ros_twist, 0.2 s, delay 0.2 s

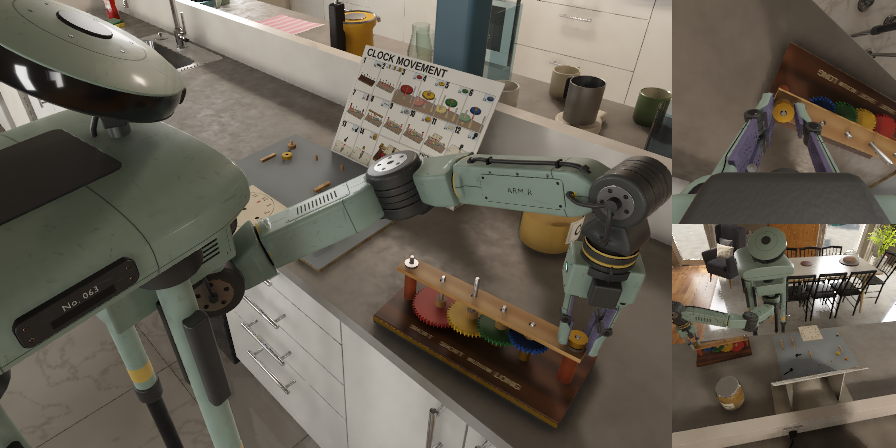R 477 -536 126, -1 0 -100, -42 91 1, 25. Base. Camera -116 -616 719, 59 54 -60, 65 -76 -5

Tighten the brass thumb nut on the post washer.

twist: {linear: {x: -0.002, y: -0.001, z: 0.000}, angular: {x: -0.04, y: 0.01, z: -0.76}}
gripper: {position: 0.000}
cmd_vel: {linear: {x: 0.000, y: 0.000}, angular: {z: 0.00}}
